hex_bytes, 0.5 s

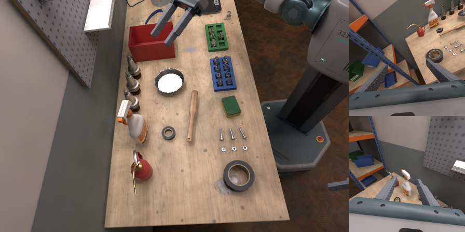R -105 503 556, -65 42 -63, -63 15 76, 66. L 329 611 34, -85 52 -8, 13 35 93, 128. Camera 917, -11 88 46, 99 12 0

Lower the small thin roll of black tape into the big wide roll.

363961B6D8017F8803B96804803803800800800000
